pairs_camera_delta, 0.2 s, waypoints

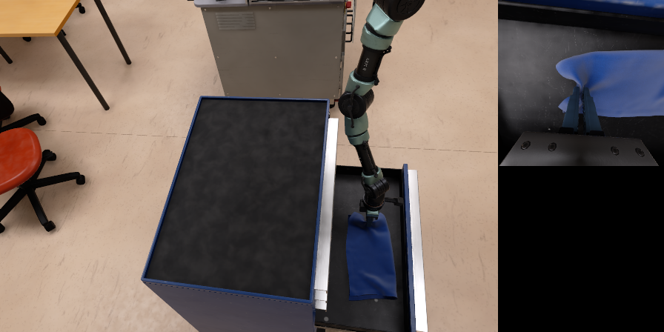R 437 203 1445, 15 56 81, -18 82 -54, 6. Camera 1971, -15 -56 -82

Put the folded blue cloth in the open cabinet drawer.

position x=+1 y=+8 z=+12 rotation rx=+0.0 ry=+0.0 rz=+0.3 grip=-2
